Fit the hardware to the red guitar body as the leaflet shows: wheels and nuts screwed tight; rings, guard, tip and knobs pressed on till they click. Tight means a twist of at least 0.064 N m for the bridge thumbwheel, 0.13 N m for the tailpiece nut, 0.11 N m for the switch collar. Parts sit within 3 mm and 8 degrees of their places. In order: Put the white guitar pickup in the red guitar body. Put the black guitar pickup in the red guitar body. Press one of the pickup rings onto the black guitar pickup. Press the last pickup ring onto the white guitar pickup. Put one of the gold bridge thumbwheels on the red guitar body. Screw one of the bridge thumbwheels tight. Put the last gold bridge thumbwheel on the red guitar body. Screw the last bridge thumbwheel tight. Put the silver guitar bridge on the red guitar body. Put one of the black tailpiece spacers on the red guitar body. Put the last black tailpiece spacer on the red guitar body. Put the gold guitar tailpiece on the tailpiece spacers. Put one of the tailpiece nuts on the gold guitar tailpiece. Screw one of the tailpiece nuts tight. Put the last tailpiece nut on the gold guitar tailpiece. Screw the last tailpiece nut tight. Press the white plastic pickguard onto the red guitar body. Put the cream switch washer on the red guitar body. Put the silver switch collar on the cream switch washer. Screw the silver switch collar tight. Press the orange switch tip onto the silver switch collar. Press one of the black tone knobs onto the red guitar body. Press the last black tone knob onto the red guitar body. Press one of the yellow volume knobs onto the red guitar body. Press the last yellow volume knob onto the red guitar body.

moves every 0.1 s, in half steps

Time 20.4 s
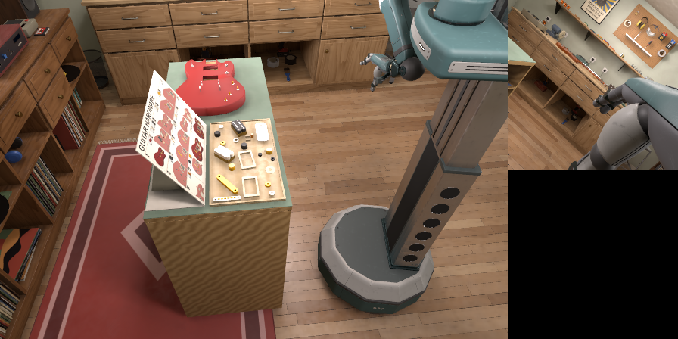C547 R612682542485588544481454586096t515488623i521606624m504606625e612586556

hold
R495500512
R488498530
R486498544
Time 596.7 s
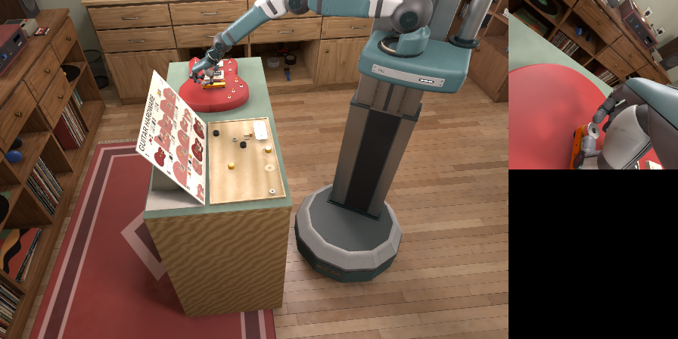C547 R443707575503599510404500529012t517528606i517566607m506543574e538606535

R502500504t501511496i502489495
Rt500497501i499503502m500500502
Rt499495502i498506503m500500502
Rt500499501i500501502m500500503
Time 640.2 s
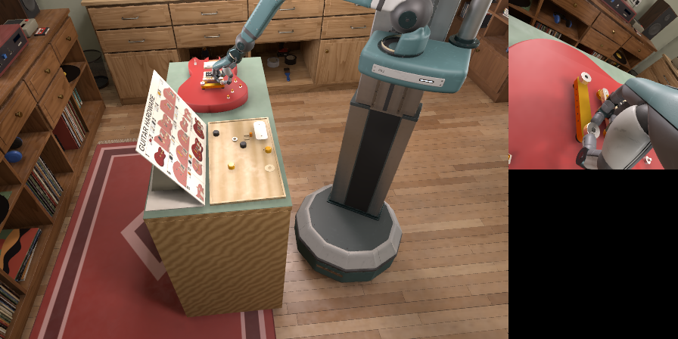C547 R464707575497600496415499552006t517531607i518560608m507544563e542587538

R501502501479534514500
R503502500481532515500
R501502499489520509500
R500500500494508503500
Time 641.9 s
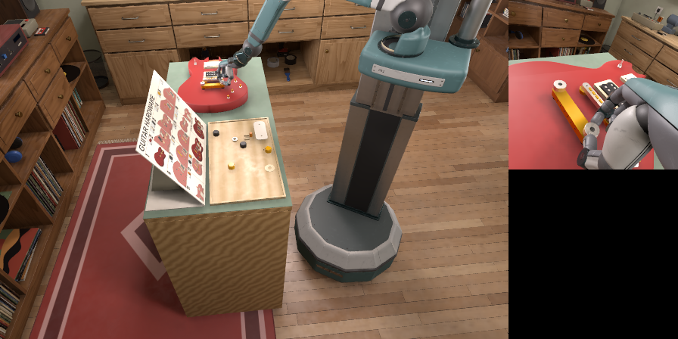C547 R464707575470593479442500582006t515531607i518561608m507545563e543587540

Rt500499500i500501500
Rt499496501i499503500
Rt500494502i499505500
Rt501494499i499506499m500499505
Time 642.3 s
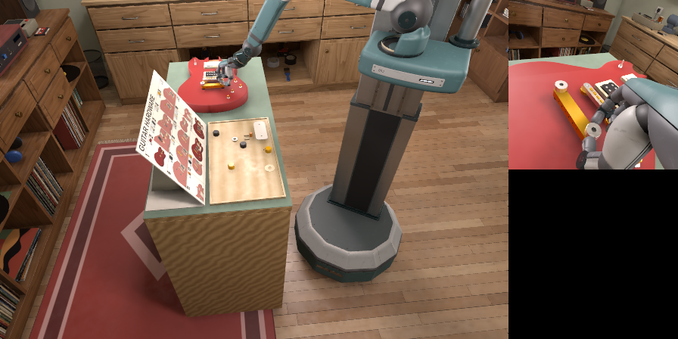C547 R463707574470593479442500582011t515528608i518564608m507545563e543587540

R501500501t501498498i499504499m500499507
R501500501t502501499m500499507
Rt501502500m500500506
Ri500499500
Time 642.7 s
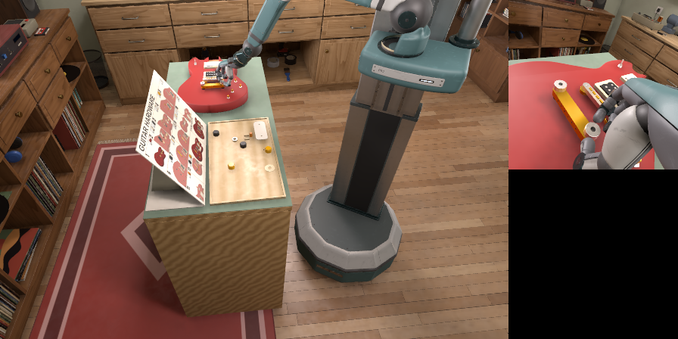C547 R464707574470593479442500582014t517526607i517568608m507543571e543587540

hold
Rm499500501
R500500500503496497500
R499500499516474482500
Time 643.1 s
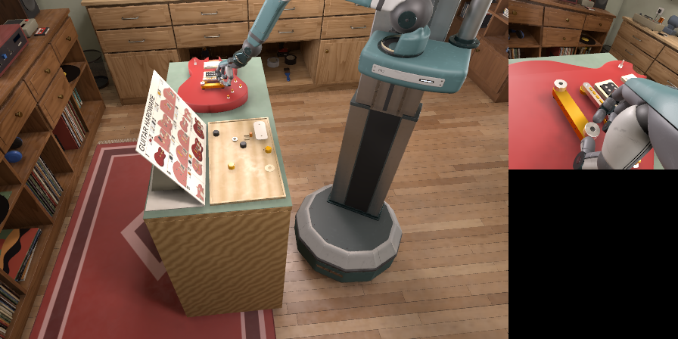C547 R464707575472594480440500580013t517527607i517567608m506543574e543587540

R496498499530450468500
R496496499541434464500
R497498497544428467500
R497498497543432474500
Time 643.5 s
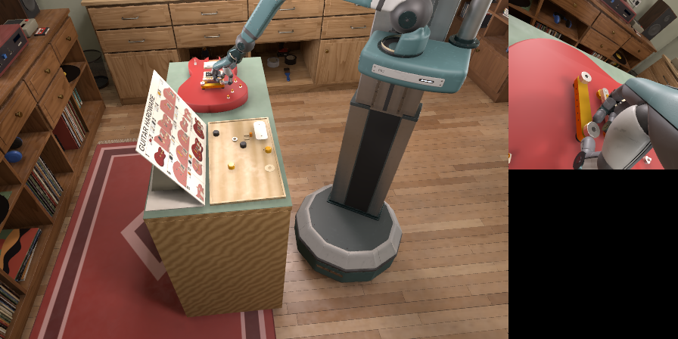C547 R464707575501600502410500544013t517527607i517567608m506543574e542587538

R499498499538444483500
R499500499524466492500
hold
hold
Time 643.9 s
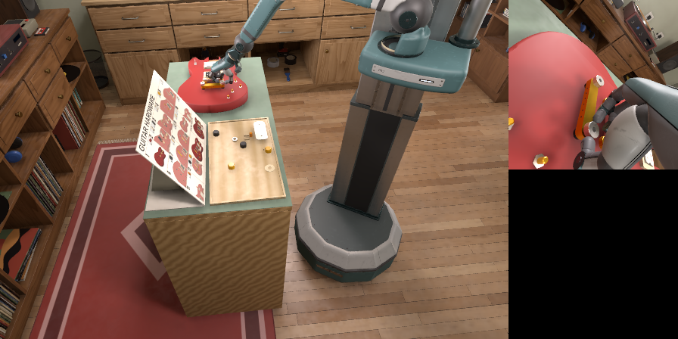C547 R464707576504598517403500525013t517527607i517567608m506543574e541587537

hold
Rt501505499i501495500
hold
R501498499t501504500i501495500
Rt500498500i500495500
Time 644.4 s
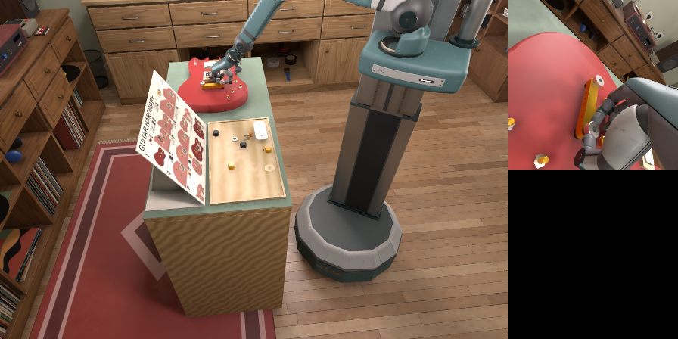C547 R464707575504599517403500525008t517530607i518563608m506543574e541587537

Rt500500499i500497499
R500500500t500507496i501492495m500500498
Rt502515493i503487492m501500497
R501500501m501500497
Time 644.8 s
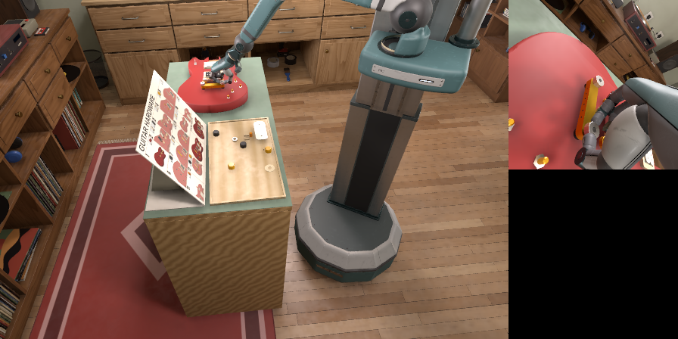C547 R464707576504599517403500525006t518531606i519561607m506543571e541587537

Rt501511496i502488495m500500497
R500500497t500512495i501487494m500500497
Rt500513494i501486493m500500497
Rt501514493i502485492m500500497
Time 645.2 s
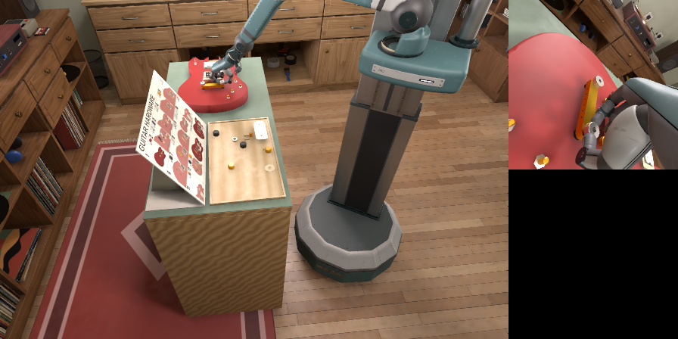C547 R464707575504599517403500525006t517531606i518561608m506543568e541587537

R501500501t502516492i503484490m500500497
Rm500500497
R500500503496506502500
R499502499489516503500m500501498
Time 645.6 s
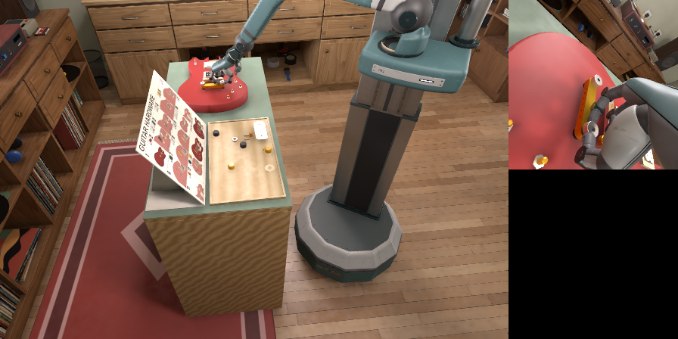C547 R464707576504599515404499528006t518532606i523561608m506543564e542587537

R499502499482524505500
R500502500480528506500
R500502500480528506500
R500502500482526508500
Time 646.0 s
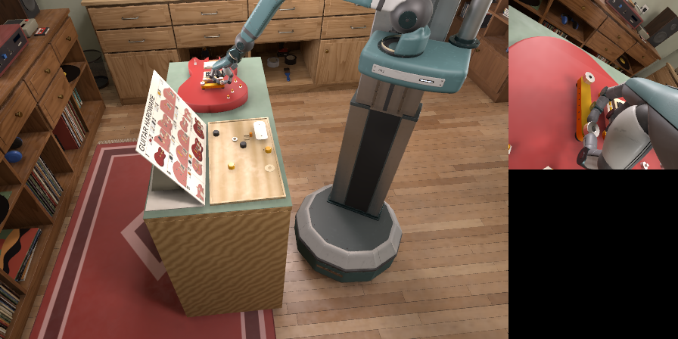C547 R464707575501600502410500544006t516532607i524561608m506544563e542587538

R500502500486520506500t505516491i498484489m500501499
hold
hold
R500500503500500500500
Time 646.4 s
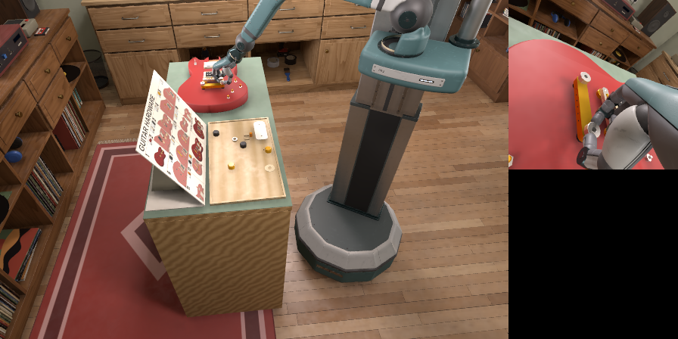C547 R464707575498600496414500551006t516532607i518561608m506545563e542587538

Ri503484490
R500500503496508504500
R501500501489520509500
R499500499483528512500
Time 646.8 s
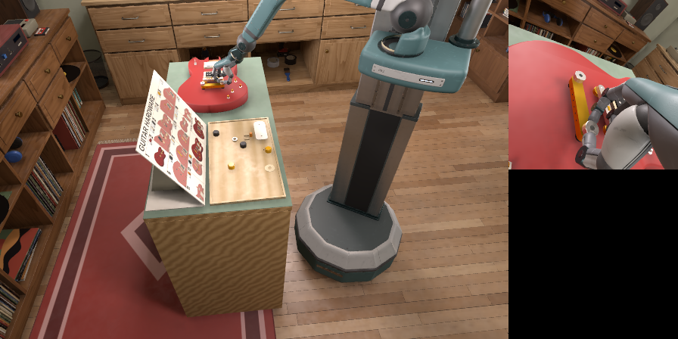C547 R465707575494599492419500559006t518532606i523561608m506545563e542587539

R499500499482528513500
R499500499486522512500
hold
R497498500499504501500
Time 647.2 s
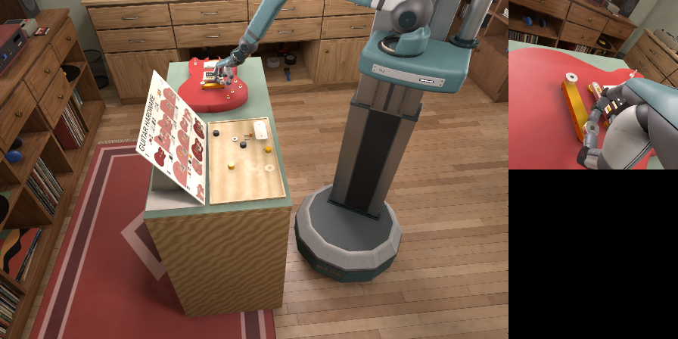C547 R464707575486598486427500569005t516533606i523561608m506545563e542587539

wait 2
R497498500500500500500t503508497i498490495
Rt500500499i500499500
Rt500498500i501502500
R499500501t500495501i501504500
Rt500493499i500509499m500499503
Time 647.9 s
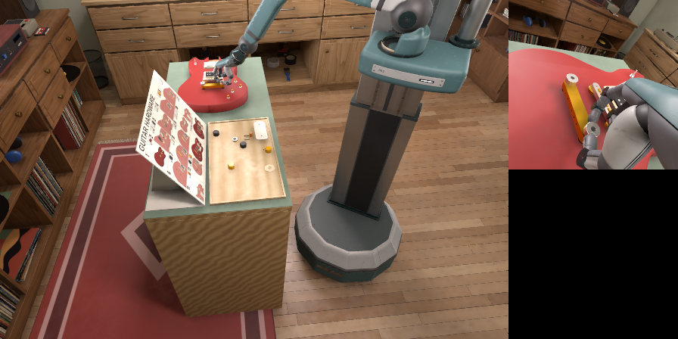C547 R464707575486598485427500569009t516530606i523562608m506545563e542587539

Rt500492500i497508500m500499506
Rt501496500i496505500
Ri496501500m500500506
Rt501501500i497500499m500500506
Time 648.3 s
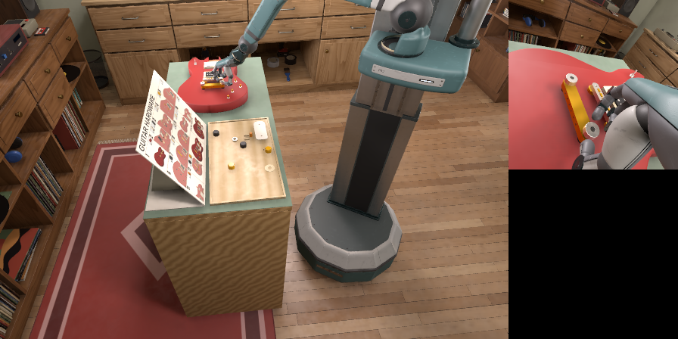C547 R464707575486598486427500569019t516523606i520570608m506544568e542587539

hold
hold
Ri499500500m500500501
hold
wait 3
